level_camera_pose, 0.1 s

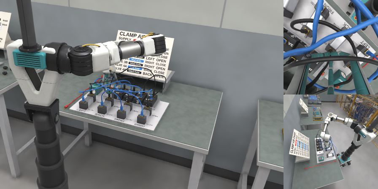R -165 854 1558, 1 100 4, -98 0 18, 3, tips 0 -8 200, 5 2 199, -9 5 200. Base. Camera 1803, 2 48 87, 100 -5 0
R459713639501600504402500518003t500500500i500500500m500500500 B500500500

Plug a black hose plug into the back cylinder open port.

R459714639499600500402499518000t500508497i492496497m511493496
